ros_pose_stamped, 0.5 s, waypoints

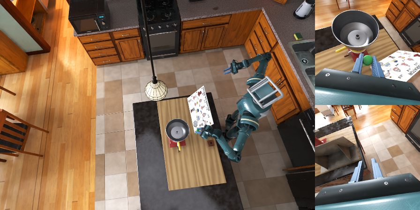R 363 -266 1271, 69 26 -67, 35 -94 0, 24. L 443 450 1353, 67 -11 -73, -17 -99 0, 24. Base. Camera 504 941 2900, 21 -35 -91, -92 -37 -7
right_pose: {position: {x: 0.3625, y: -0.2659, z: 1.2706}, orientation: {x: -0.900, y: -0.160, z: -0.398, w: 0.073}}
right_gripper: {position: 0.0244}
left_pose: {position: {x: 0.4434, y: 0.4498, z: 1.3530}, orientation: {x: 0.928, y: -0.078, z: 0.364, w: 0.031}}
left_gripper: {position: 0.0242}
base: {forward: 0.0000, left: 0.0000, turn_left: 0.000}

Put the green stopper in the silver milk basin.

right_pose: {position: {x: 0.3627, y: -0.2660, z: 1.2706}, orientation: {x: -0.900, y: -0.160, z: -0.398, w: 0.074}}
left_pose: {position: {x: 0.5311, y: 0.4715, z: 1.4405}, orientation: {x: 0.930, y: 0.008, z: 0.367, w: -0.004}}
left_gripper: {position: 0.0004}
base: {forward: -0.0001, left: -0.0001, turn_left: 0.000}
